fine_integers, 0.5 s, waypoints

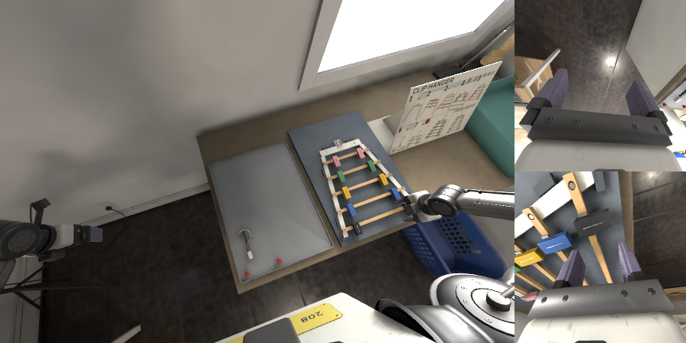R 158 -593 72, 0 0 -100, -100 8 0, 56. L 386 471 211, 0 0 -100, 0 -100 0, 94. Base. Head -18 69. Camera 213 -17 799, 35 -11 -93, -31 -95 0
15815,-59307,7175,21343,-23051,67,5593,38591,47111,21065,31412,12,-9,9400,0,0,0,-3138,11983

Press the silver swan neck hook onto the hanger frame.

16696,-39949,7055,15424,-27392,-8,2665,38612,47145,21095,31416,12,-4,9400,-2,-9,0,-3136,11984
